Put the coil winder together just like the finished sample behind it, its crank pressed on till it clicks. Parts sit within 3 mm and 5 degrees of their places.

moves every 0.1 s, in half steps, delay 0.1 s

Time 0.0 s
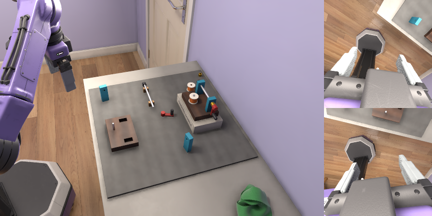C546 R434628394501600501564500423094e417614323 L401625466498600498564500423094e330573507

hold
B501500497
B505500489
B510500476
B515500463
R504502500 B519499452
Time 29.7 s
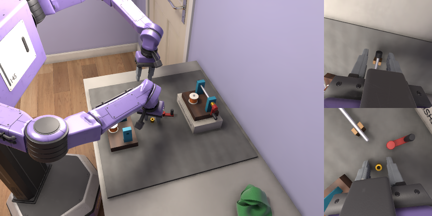C546 R500697420508594534598500478038e438628342 L487687468484599493594517528044e437609528

hold
hold
R500496500500502500500 L500502500
R499482497503506503500 L499514502500498500500
R497464492506514507500 L499526502
R494454478515532517500 L497534501
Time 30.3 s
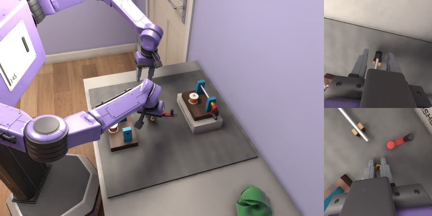C546 R500695420508594534597501476015e438628342 L487688469484599493594517528044e437610528

R490456466523550528500 L497530501
R488464450531566540500e473500433 L497524501
R484472442535572548500e466508428 L500516500
R481480434534574554500e463512430 L500512500
R480484432535574559500e460512433
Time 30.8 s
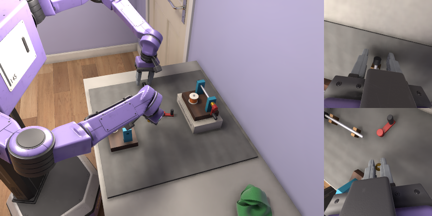C546 R497687409502586551572534440015e433626328 L487694469484599493594517529044e438613527

R479486429533572563500 L500504500
R479490427532568566500 L500502500
R480492425529564569500
R478496425527562573500
R480496425526560577500e463512462
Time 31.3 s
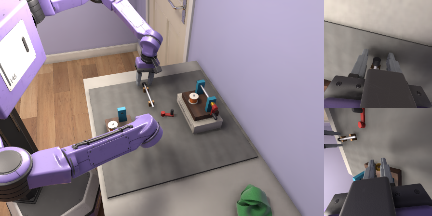C546 R493685396495573568518568428015e426627318 L487695469485599493594517529044e438613527

R479496429525556579500e466514467
R478496431524552580500e472514474
R477496433523548582500e478512480
R477496439522544586500e482512486
R476496446519540587500
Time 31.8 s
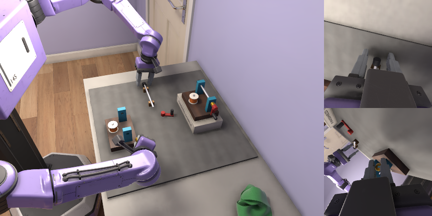C546 R488684381488555583450569447015e419629311 L487695469485599493594517529044e438613527

R476498458517536586500
R477496472515530581500
R477498493513522565500
R479498509508514546500
R485498516
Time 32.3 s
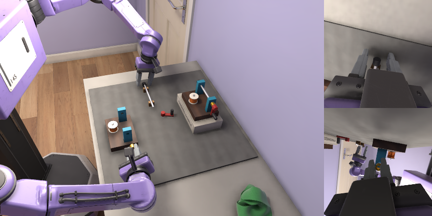C546 R483683374482536592410531470015e417631309 L487695469485599493594517529044e438613527

R492498516
R496498509501500503500
hold
hold
hold
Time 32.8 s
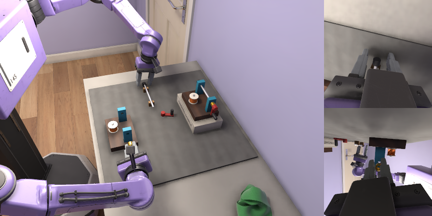C546 R481683377481534592407525472015e417631309 L487695469485599493594517529044e438613527

L498500499500500500465
hold
hold
hold
L500494500
L497474501
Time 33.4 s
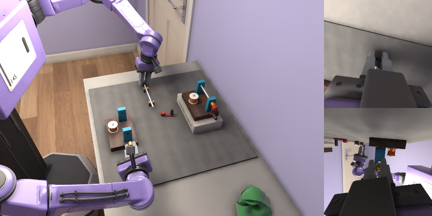C546 R481683377481534592407525472015e417631309 L487695469485599493594517529017e438613527

L492450499
L464434494
L431434490
R499500502 L393450483499502502500
L370468475499502502500e455496549
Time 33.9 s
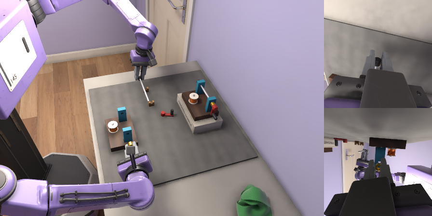C546 R481683377481533592407525472015e417631309 L480685468485599493594516529017e434608531

L368488459
L384498446
L422502437
R501500498 L460502437
L488502450
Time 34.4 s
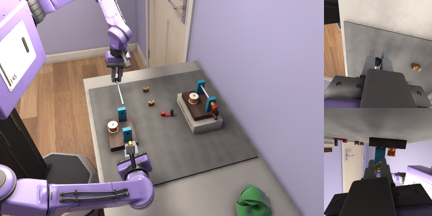C546 R481683377481534592407525472015e417631309 L457682458485599493595517528017e429608536

L499502470
hold
hold
hold
hold
